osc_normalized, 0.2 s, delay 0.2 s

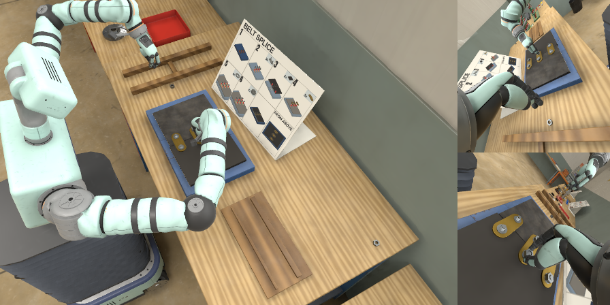R 518 -35 912, 0 -1 -100, -8 100 -1, 4, tips 13 28 104, 14 53 105, 6 37 56. L 470 271 1004, -1 1 -100, -42 91 1, 0, tips 11 -49 99, 17 -33 102, 4 -37 102. Base. Camera 290 -717 1887, 25 50 -83, 90 -44 0

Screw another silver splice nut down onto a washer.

[-0.001, -0.001, -0.004, -0.004, -0.012, -0.625, 1.00, 0.000, 0.000, 0.000, 0.000, 0.000, 0.000, 0.000, 0.000, -0.009, 0.000, 0.000, 0.000, 0.000, 0.000, 0.000, 1.00, 0.000, 0.000, 0.000, 0.000, 0.000, 0.000, 0.000, 0.000, 0.000, 0.000, 0.000, 0.000]
